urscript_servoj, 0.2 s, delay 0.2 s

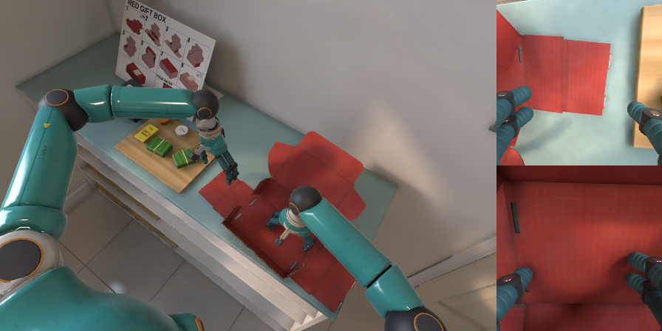R joints 98 44 -78 94 84 -82 -17, 509 -63 839, 5 1 -100, 2 100 1, 96, tips 0 -57 146, 12 56 146, -12 56 146. L joints 99 70 -75 95 103 -79 -49, 523 212 914, -2 -18 -98, 10 98 -18, 97, tips 0 59 146, 12 -56 147, -12 -55 147. Torso joints 430. Base. Camera 158 -110 1645, 49 29 -82, 59 -80 7
servoj([1.7167, 0.7659, -1.3532, 1.6347, 1.4605, -1.4230, -0.3023]) # right
rq_move(61) # right
set_thumb([0.000, -0.057, 0.146]) # right
set_index([0.012, 0.056, 0.146]) # right
set_middle([-0.012, 0.056, 0.146]) # right
servoj([1.7236, 1.2173, -1.3067, 1.6642, 1.8011, -1.3768, -0.8588]) # left
rq_move(59) # left
set_thumb([0.000, 0.059, 0.146]) # left
set_index([0.012, -0.056, 0.147]) # left
set_middle([-0.012, -0.055, 0.147]) # left
set_torso([0.430])
set_base([0.000, 0.000, 0.0000])

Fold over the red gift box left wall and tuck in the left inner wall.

servoj([1.6959, 0.7711, -1.3601, 1.6333, 1.4476, -1.4009, -0.3131]) # right
rq_move(57) # right
set_thumb([0.000, -0.060, 0.145]) # right
set_index([0.012, 0.054, 0.147]) # right
servoj([1.6868, 1.2076, -1.3438, 1.6320, 1.7806, -1.3169, -0.9012]) # left
rq_move(113) # left
set_thumb([0.000, 0.048, 0.145]) # left
set_index([0.012, -0.038, 0.138]) # left
set_middle([-0.012, -0.036, 0.136]) # left
set_base([0.000, 0.000, -0.0001])
